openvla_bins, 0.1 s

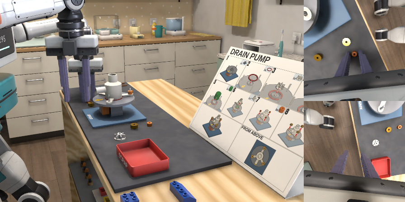R -207 -12 849, 1 95 32, 100 -2 4, 44. L -258 -7 1246, 0 95 32, -100 2 -4, 27. Camera 416, 0 -95 -32

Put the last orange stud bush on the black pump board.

128 128 128 128 128 128 88 128 127 128 128 128 128 54
